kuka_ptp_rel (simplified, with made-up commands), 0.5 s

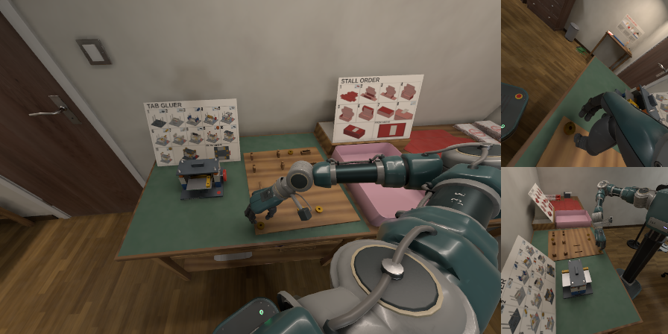R joints 64 89 -92 130 94 -36 -39, 334 -210 69, 0 1 -100, 38 93 1, 31, tips 15 24 124, 24 70 126, 7 70 126, -10 40 66, -21 39 60. Torso joints 698. Base. Head -30 47. Camera 120 -45 619, 59 -34 -73, -50 -86 0

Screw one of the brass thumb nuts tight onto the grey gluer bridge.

PTP_REL {A1 -3.63, A2 -2.16, A3 -2.48, A4 -1.23, A5 -6.66, A6 4.67, A7 2.99}
GRIP(38.6)
